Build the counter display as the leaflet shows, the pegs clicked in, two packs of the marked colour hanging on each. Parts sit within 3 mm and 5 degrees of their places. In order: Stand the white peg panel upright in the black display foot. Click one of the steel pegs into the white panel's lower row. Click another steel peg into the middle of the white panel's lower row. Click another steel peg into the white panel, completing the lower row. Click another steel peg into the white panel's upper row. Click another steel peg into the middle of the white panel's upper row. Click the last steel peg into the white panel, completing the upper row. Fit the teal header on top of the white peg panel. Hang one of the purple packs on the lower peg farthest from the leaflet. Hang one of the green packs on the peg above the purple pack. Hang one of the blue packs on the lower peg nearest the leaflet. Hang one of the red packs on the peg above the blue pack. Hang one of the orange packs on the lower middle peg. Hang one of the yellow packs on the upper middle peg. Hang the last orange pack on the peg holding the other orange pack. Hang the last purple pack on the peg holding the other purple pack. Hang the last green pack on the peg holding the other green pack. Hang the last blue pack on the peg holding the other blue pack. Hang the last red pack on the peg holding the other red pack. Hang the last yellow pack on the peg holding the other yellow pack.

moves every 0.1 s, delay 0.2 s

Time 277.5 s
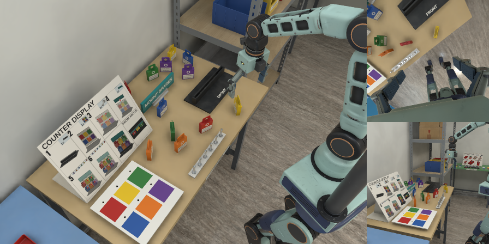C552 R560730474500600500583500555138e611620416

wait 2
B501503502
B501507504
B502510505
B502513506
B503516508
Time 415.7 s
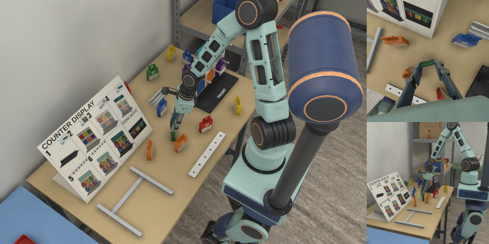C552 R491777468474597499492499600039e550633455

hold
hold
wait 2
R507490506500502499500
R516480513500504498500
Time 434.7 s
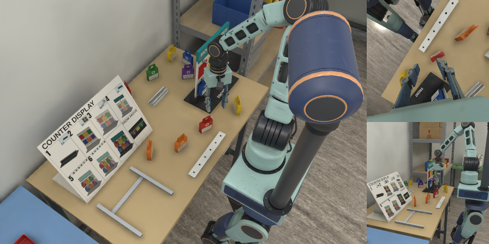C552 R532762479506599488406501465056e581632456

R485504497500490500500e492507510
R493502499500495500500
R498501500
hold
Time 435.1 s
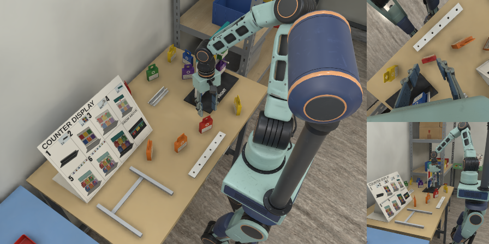C552 R524765478509599489415501448056e578636461

hold
R500509500500499500500
R500519500500498500500
R499522500
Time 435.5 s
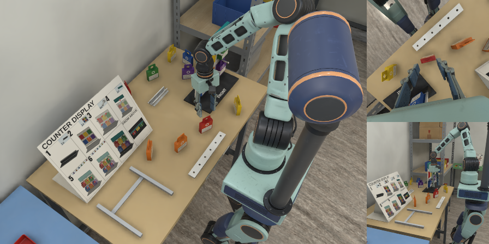C552 R524766478509599489415502447056e577636462

R499520500500499500500
R500517499
R500514499
R501507500500500500500
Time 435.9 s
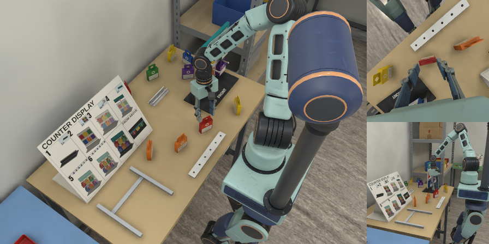C552 R524775478509599489416501445056e574641468

R500502500
R500500500
R500500500500500500478
R500500500
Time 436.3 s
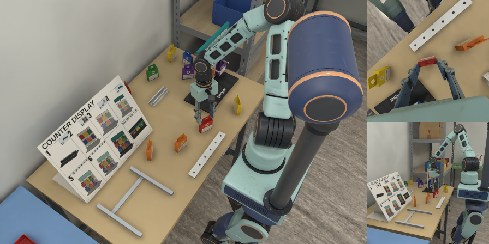C552 R524777478509599489416501445056e574642469

hold
hold
hold
hold
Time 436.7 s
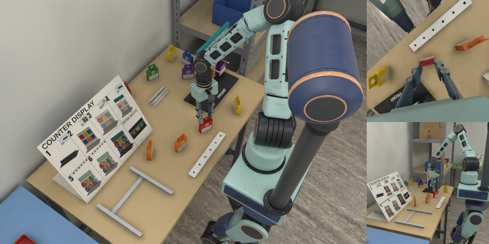C552 R524777478509599489416501445039e574642469

R500500500500500500492
hold
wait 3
R499489498500504500500
R499479496501509500500
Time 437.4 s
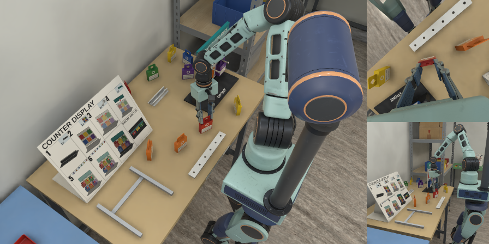C552 R524777478509599489416501445039e574642469

R499480495501514500500
R499487494501517500500
R498492493500518500500
R498493493501519501500
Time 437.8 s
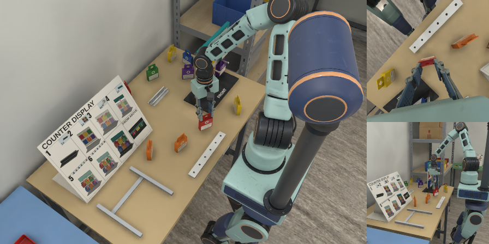C552 R524770476507599489409502459039e575636462

R498493494501519501500
R499492495501519500500
R500492497500519500500
R500493499500519500500
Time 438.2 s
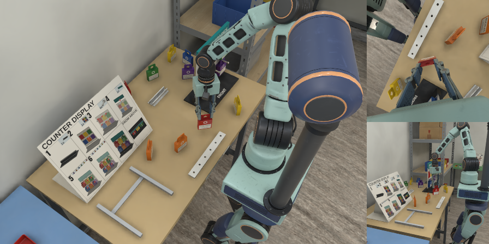C552 R523767473503599489401501487039e574631455

R501493502500519500500
R502492504501519500500
R503492507501519500500
R504492509500519500500
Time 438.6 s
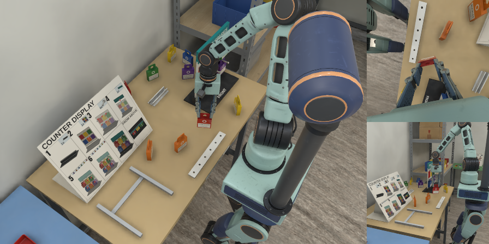C552 R523764473499599490401501516039e574628450

R505492512500519500500
R506492513500519500500
R506491515500519500500
R506491516500519500500
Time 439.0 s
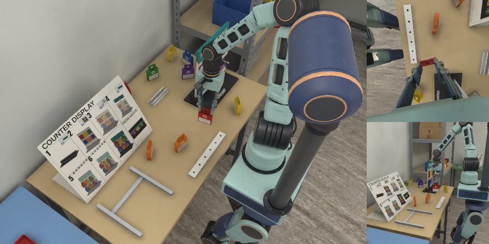C552 R525760477496600491410501543039e574626446

R506492516500519500500
R506491517501519500500
R507491517501519499500
R506492516500519499500
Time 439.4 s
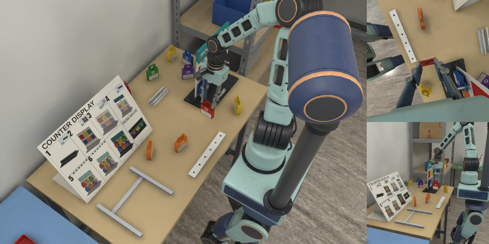C552 R528756484494600493427500568039e575625443

R506492516500519500500
R506491515500519500500
R507491514500519500500
R507491513500519500500
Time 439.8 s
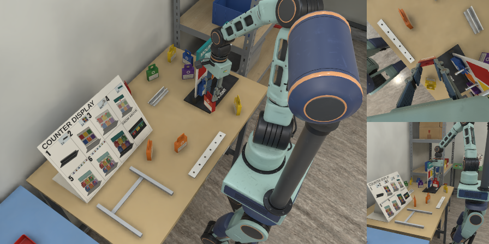C552 R530752491492600495449500586039e574624442

R507491513501519501500
R507491512500519501500
R507491511500519500500
R507491511500519500500e502498496
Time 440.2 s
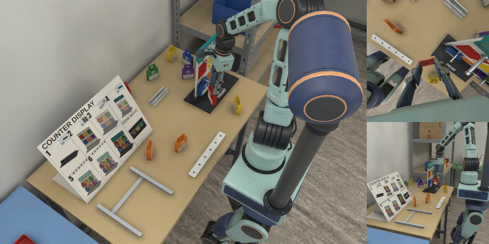C552 R533748497490599498476499597039e574623439

R506490511500519501500
R507490510500519501500
R507491509500519501500
R507491509501519501500
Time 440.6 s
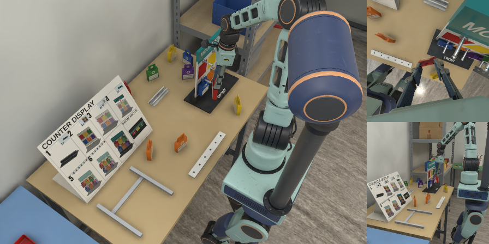C552 R536745501489599501501499600039e575623438

R507490509501519501500
R506490510500519500500
R506491510500518500500
R505492510500517501500
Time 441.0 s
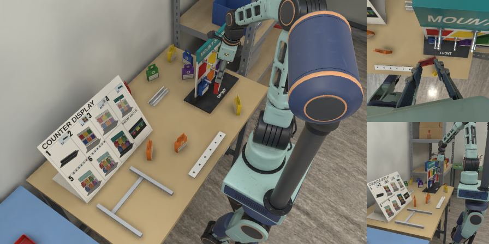C552 R539740505488599506533499594039e573621434

R500494510500514501500
R496497509500509500500
R496499506500505500500
hold
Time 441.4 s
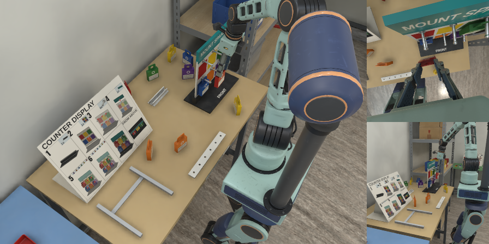C552 R540737509489599508553499585039e573621434

R500500500
hold
hold
hold
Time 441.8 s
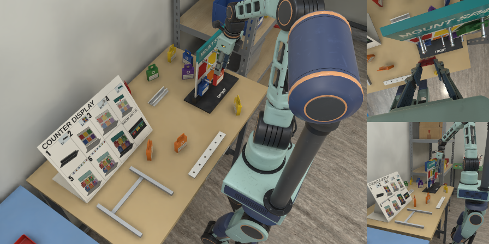C552 R539737511489599508557499582039e573622435

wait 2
R492499505
R485498511501500501500
R483499512
R485500510
R488500509
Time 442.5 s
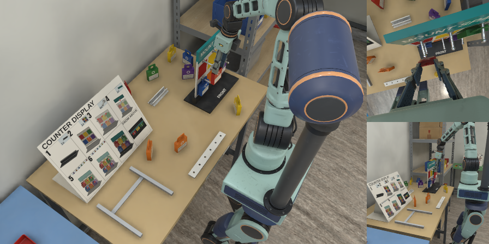C552 R535736514488599509557499583039e572623439

R489500508
R489499508
R489500507
R490501507
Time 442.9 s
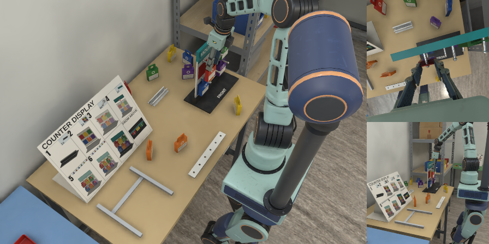C552 R530736517488599509557499582039e571625443

R492502506
R495501503
hold
hold
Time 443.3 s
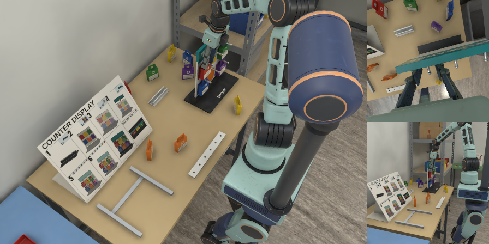C552 R526737520488599509557499582039e570626446

hold
R500500500500500500514
R500500500500500500513
hold
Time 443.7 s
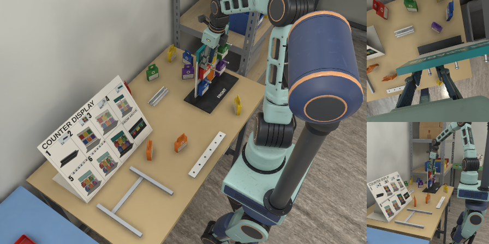C552 R526737520488599509557499582039e570626446

hold
hold
hold
R512496492
R523492484500499500500
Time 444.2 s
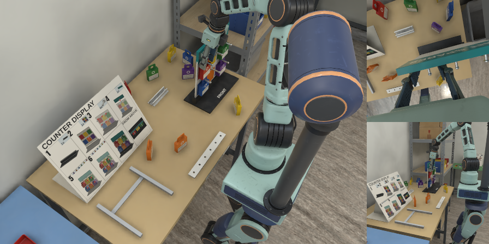C552 R526737520488599509557499582052e570626446

R525486479500495500500
R518484480499490500500
R506484485498485501500
R497485489497482501504
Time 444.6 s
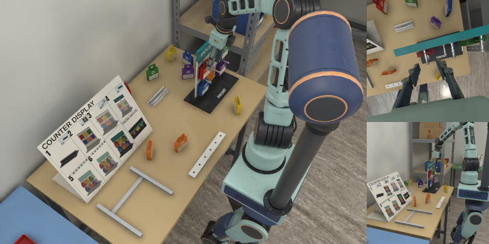C552 R533733514488599509554499584052e571622437

R493486492497482501500
R492487492498482501500
R492486492498482501500
R491486492498482501500e504501502
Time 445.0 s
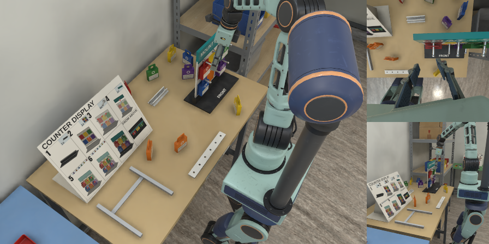C552 R533726508485599502528503596056e572621433

R491487492498481501500
R492489491498481501500
R491491490498482501500
R491493489498482501500
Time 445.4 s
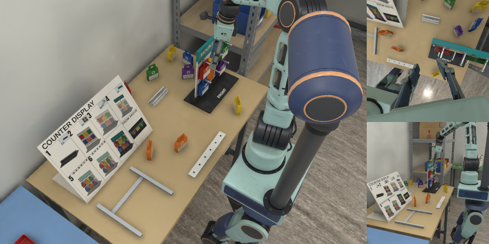C552 R529720505484599495500505600056e573621433

R492496488498481501500
R492498487498481501500
R491500486498482502500
R490503485498482502500
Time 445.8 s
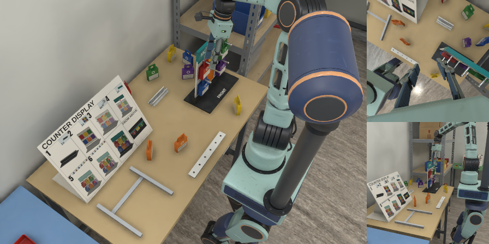C552 R526718500485598488472508596056e573621434

R491506483498482501500
R491507482499482501500
R491508482499481502500
R492510482498482501500
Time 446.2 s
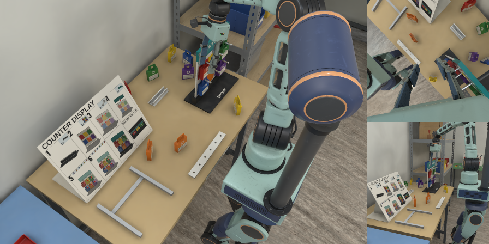C552 R522719493488597481447510584056e572622435

R491511482498482501500
R491510482498481501500
R491510481498481502500
R491510482499482502500e501503508
